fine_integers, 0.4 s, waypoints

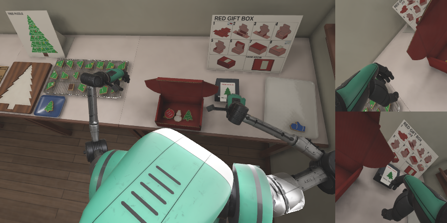R 431 -194 923, 0 -3 -100, 99 -11 0, 62, tips 15 8 124, 24 85 126, 6 86 126, -10 41 66, -21 39 59. L 502 338 977, 0 0 -100, -94 35 -1, 36, tips 15 -22 124, 21 -72 126, 4 -72 125, -12 -73 121, -27 -75 109. Base. Camera 65 -44 1764, 36 16 -92, 13 -98 -12
43131,-19426,92277,23231,20847,-346,6205,1471,813,12437,2372,8476,12553,642,8558,12564,-970,4055,6590,-2098,3914,5937,50209,33762,97749,-17906,25800,-103,3567,1480,-2152,12443,2124,-7229,12579,388,-7210,12534,-1231,-7291,12134,-2749,-7483,10928,0,0,0

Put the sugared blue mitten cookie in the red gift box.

43129,-34399,92326,23718,20149,-308,6226,1473,803,12436,2369,8458,12552,640,8575,12566,-973,4056,6566,-2078,3907,5935,50221,33757,97745,-17904,25796,-88,3602,1496,-2129,12394,2125,-7224,12581,391,-7216,12530,-1229,-7221,12132,-2769,-7434,10931,2,-7,0
